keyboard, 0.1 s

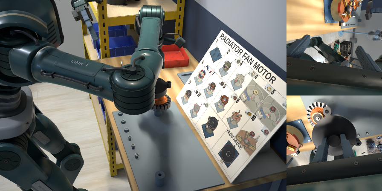R 26 535 838, 0 100 0, 27 0 -96, 30. L -202 532 1204, 41 59 -70, -5 -75 -66, 110. Base. Camera 711, 0 57 82, 100 -1 0

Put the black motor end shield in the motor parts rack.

R> d7 s17 x19
